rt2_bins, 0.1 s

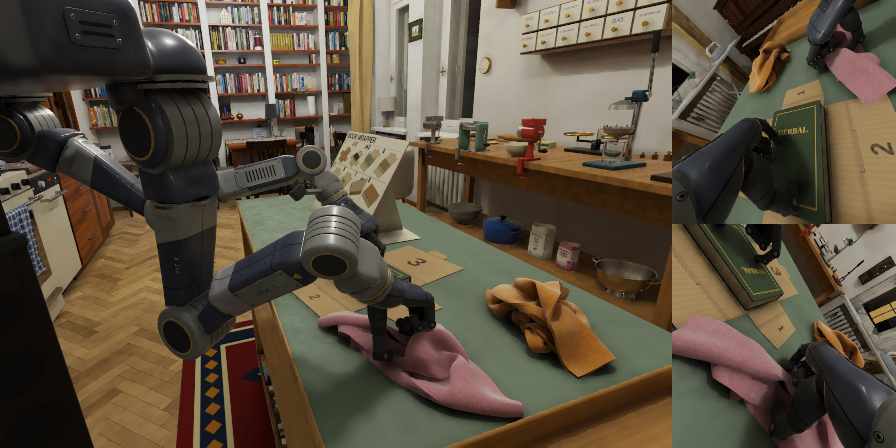R 197 -487 5, -2 -18 -98, 97 -25 3, 35, tips 13 11 113, 15 80 114, 6 43 74, -10 40 66, -21 39 59. L 394 -321 34, 0 0 -100, -2 100 0, 38, tips 15 -11 113, 14 -84 114, 7 -44 74, -10 -40 66, -21 -39 59. Base. Camera -268 -640 368, 83 46 -32, 48 -88 -4

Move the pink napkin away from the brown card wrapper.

0 128 127 128 128 128 128 173 128 129 126 129 122 127 128 128 128 128 128 128 128 128 128 128 128 128 128 128 128 155 128 128 128 128 128 128 128 128 128 128 128 128 128 128 128 128 128 128
